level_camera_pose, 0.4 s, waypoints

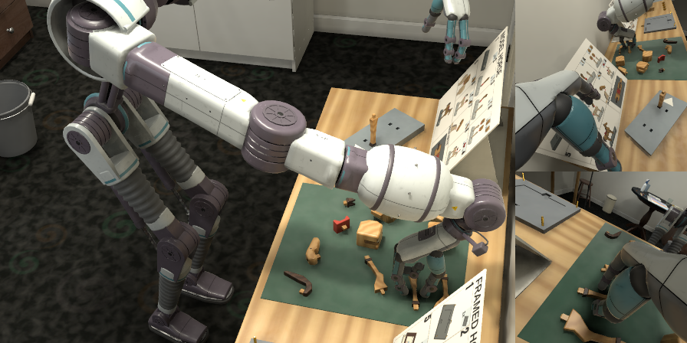R 250 1270 1025, -4 98 -17, -97 0 24, 11, tips 21 36 153, 24 80 155, 9 54 93. L 397 1041 1651, -23 97 -1, -29 -6 96, 119, tips 21 14 152, 30 -130 154, 6 -130 154. Camera 1290, -5 66 75, 100 7 0
R562818506496598483403500524011t500500500i500500500m500500500 L599760663477597499471494596119t500500500i500500500m500500500

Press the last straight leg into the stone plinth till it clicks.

R563818506496598483403500524008t500503501i499498500m500500499 L599760662
